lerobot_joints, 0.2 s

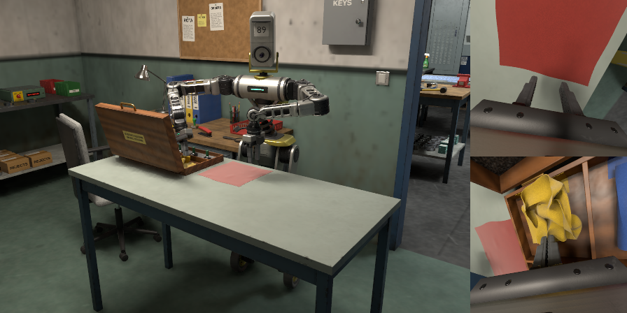R joints 78 71 -98 113 83 -48 53, 427 -247 62, 26 35 -90, -14 -91 -40, 2. L joints 86 39 -96 106 84 -82 -32, 423 136 94, 0 0 -100, -99 16 0, 44. Torso joints 459. Base. Camera 2037 950 680, -83 -47 -30, -49 87 -1
{"right_j1.pos": 77.8, "right_j2.pos": 71.2, "right_j3.pos": -98.4, "right_j4.pos": 113.4, "right_j5.pos": 83.3, "right_j6.pos": -47.8, "right_j7.pos": 53.1, "right_grip.pos": 2, "left_j1.pos": 85.5, "left_j2.pos": 38.6, "left_j3.pos": -95.9, "left_j4.pos": 105.5, "left_j5.pos": 84.1, "left_j6.pos": -82.4, "left_j7.pos": -31.7, "left_grip.pos": 40, "t1.pos": 459.1, "forward.pos": 0.0, "left.pos": 0.0, "turn_left.pos": 0.0}

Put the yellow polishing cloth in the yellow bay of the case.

{"right_j1.pos": 76.0, "right_j2.pos": 73.1, "right_j3.pos": -97.5, "right_j4.pos": 112.7, "right_j5.pos": 88.2, "right_j6.pos": -43.5, "right_j7.pos": 48.3, "right_grip.pos": 2, "left_j1.pos": 85.5, "left_j2.pos": 38.6, "left_j3.pos": -95.9, "left_j4.pos": 105.5, "left_j5.pos": 84.1, "left_j6.pos": -82.4, "left_j7.pos": -31.7, "left_grip.pos": 49, "t1.pos": 459.1, "forward.pos": 0.0, "left.pos": 0.0, "turn_left.pos": 0.0}
